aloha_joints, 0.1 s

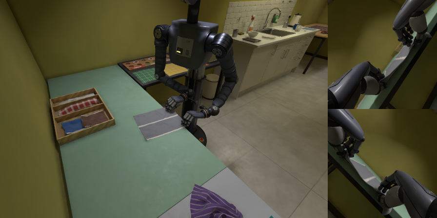R joints 3 5 -90 87 -80 -100 90, 305 41 10, 71 -23 -67, 69 -1 73, 10, tips 15 34 125, 21 59 126, 4 59 125, -13 60 122, -28 61 109. L joints -37 13 6 108 -62 34 53, 362 200 10, 70 -23 -67, -47 55 -69, 0, tips 16 -43 124, 21 -56 126, 4 -51 125, -12 -47 121, -28 -49 110. Torso joints 757. Base. Camera 1058 568 732, -63 -48 -61, -62 78 2
[-0.637, 0.218, 0.111, 1.880, -1.075, 0.602, 0.916, 0.00, 0.016, -0.043, 0.124, 0.021, -0.056, 0.126, 0.004, -0.051, 0.125, -0.012, -0.047, 0.121, -0.028, -0.049, 0.110, 0.056, 0.079, -1.565, 1.520, -1.392, -1.740, 1.566, 0.10, 0.015, 0.034, 0.125, 0.021, 0.059, 0.126, 0.004, 0.059, 0.125, -0.013, 0.060, 0.122, -0.028, 0.061, 0.109, 0.757, 0.000, 0.000, 0.000]

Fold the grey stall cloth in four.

[-0.637, 0.218, 0.110, 1.879, -1.075, 0.602, 0.916, 0.01, 0.016, -0.054, 0.120, 0.020, -0.048, 0.123, 0.004, -0.048, 0.124, -0.012, -0.047, 0.121, -0.028, -0.049, 0.110, 0.038, 0.094, -1.559, 1.532, -1.415, -1.740, 1.572, 0.10, 0.015, 0.034, 0.125, 0.021, 0.059, 0.126, 0.004, 0.059, 0.125, -0.013, 0.060, 0.122, -0.028, 0.061, 0.109, 0.757, 0.000, 0.000, 0.000]
